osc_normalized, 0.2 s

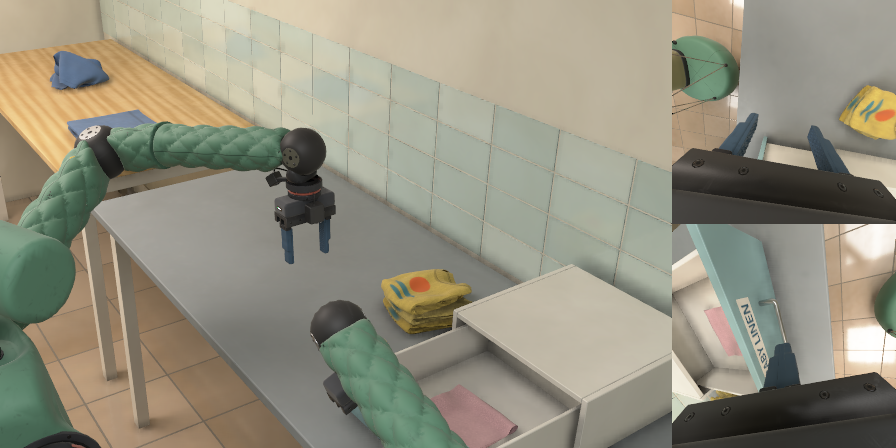R 584 -215 138, 37 -1 -93, -93 4 -37, 0. L 693 149 243, 0 -5 -100, 100 -4 0, 70. Base. Camera -101 -1030 1020, 53 72 -45, 81 -59 1

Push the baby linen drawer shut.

[-0.003, 0.005, -0.078, 0.000, 0.000, 0.000, 1.00, -0.002, 0.003, -0.003, 0.000, 0.000, 0.000, -0.27, 0.000, 0.000, 0.000]
